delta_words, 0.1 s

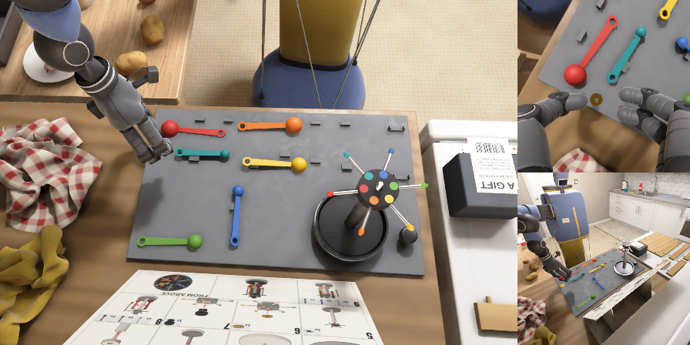R -243 635 345, 20 98 -6, 43 -14 -89, 41, tips 0 -34 163, 15 29 160, -15 30 160. Base. Camera 1555, -5 92 38, 100 5 0

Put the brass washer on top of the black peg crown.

R left 14 down 8 near 3 tipaway 3 tipleft 10 close 3t500504496i500500500m500500500
